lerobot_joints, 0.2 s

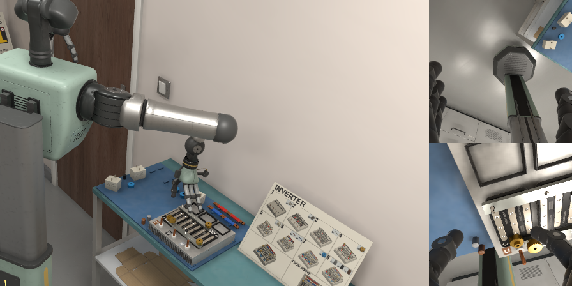R joints 78 69 -107 106 -73 -2 -108, 356 -399 113, -23 4 -97, -58 -81 10, 79, tips 0 -54 145, 23 102 130, 0 42 144, -23 100 131. L joints 150 37 -119 113 -84 46 -114, 438 209 547, 0 0 -100, 0 -100 0, 126, tips 0 76 145, 23 -74 147, 0 -74 147, -23 -74 147. Torso joints 923. Base. Camera -1084 -878 1239, 84 22 -49, 33 -93 14
{"right_j1.pos": 77.6, "right_j2.pos": 69.3, "right_j3.pos": -107.0, "right_j4.pos": 105.7, "right_j5.pos": -72.7, "right_j6.pos": -2.3, "right_j7.pos": -108.3, "right_grip.pos": 62, "right_thumb_x.pos": 0.0, "right_thumb_y.pos": -53.9, "right_thumb_z.pos": 145.1, "right_index_x.pos": 23.0, "right_index_y.pos": 101.6, "right_index_z.pos": 130.2, "right_middle_x.pos": 0.0, "right_middle_y.pos": 42.4, "right_middle_z.pos": 144.0, "right_ring_x.pos": -23.0, "right_ring_y.pos": 100.1, "right_ring_z.pos": 131.5, "left_j1.pos": 150.2, "left_j2.pos": 37.3, "left_j3.pos": -119.4, "left_j4.pos": 113.4, "left_j5.pos": -83.6, "left_j6.pos": 45.9, "left_j7.pos": -113.8, "left_grip.pos": 100, "left_thumb_x.pos": 0.0, "left_thumb_y.pos": 75.7, "left_thumb_z.pos": 144.9, "left_index_x.pos": 23.0, "left_index_y.pos": -74.1, "left_index_z.pos": 146.5, "left_middle_x.pos": 0.0, "left_middle_y.pos": -74.1, "left_middle_z.pos": 146.5, "left_ring_x.pos": -23.0, "left_ring_y.pos": -74.1, "left_ring_z.pos": 146.5, "t1.pos": 922.8, "forward.pos": 0.0, "left.pos": 0.0, "turn_left.pos": 0.0}

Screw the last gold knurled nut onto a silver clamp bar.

{"right_j1.pos": 76.4, "right_j2.pos": 71.8, "right_j3.pos": -105.7, "right_j4.pos": 106.8, "right_j5.pos": -71.0, "right_j6.pos": -1.4, "right_j7.pos": -100.6, "right_grip.pos": 49, "right_thumb_x.pos": 0.0, "right_thumb_y.pos": -44.9, "right_thumb_z.pos": 144.1, "right_index_x.pos": 23.0, "right_index_y.pos": 102.7, "right_index_z.pos": 129.2, "right_middle_x.pos": 0.0, "right_middle_y.pos": 32.4, "right_middle_z.pos": 131.0, "right_ring_x.pos": -23.0, "right_ring_y.pos": 103.2, "right_ring_z.pos": 128.5, "left_j1.pos": 150.2, "left_j2.pos": 37.3, "left_j3.pos": -119.4, "left_j4.pos": 113.4, "left_j5.pos": -83.6, "left_j6.pos": 45.9, "left_j7.pos": -113.8, "left_grip.pos": 100, "left_thumb_x.pos": 0.0, "left_thumb_y.pos": 75.7, "left_thumb_z.pos": 144.9, "left_index_x.pos": 23.0, "left_index_y.pos": -74.1, "left_index_z.pos": 146.5, "left_middle_x.pos": 0.0, "left_middle_y.pos": -74.1, "left_middle_z.pos": 146.5, "left_ring_x.pos": -23.0, "left_ring_y.pos": -74.1, "left_ring_z.pos": 146.5, "t1.pos": 922.8, "forward.pos": 0.0, "left.pos": 0.0, "turn_left.pos": 0.0}
